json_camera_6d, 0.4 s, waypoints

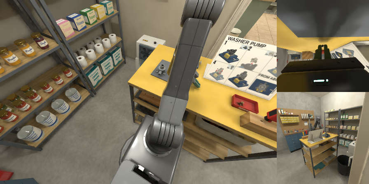R 421 -47 751, 72 60 34, 37 -75 54, 8. Base. Head 29 54. Camera 1519, 0 -58 -81
{"arm": {"position": [0.421, -0.047, 0.751], "rotation": [-0.584, 0.261, 0.769, 0.374, -0.754, 0.540], "gripper": 0.008}, "base": [0.000, 0.000, 0.000], "head": [0.500, 0.950]}

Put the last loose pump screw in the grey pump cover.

{"arm": {"position": [0.359, -0.081, 0.755], "rotation": [-0.733, -0.113, 0.671, 0.547, -0.685, 0.482], "gripper": 0.007}, "base": [0.000, 0.000, 0.000], "head": [0.498, 0.948]}
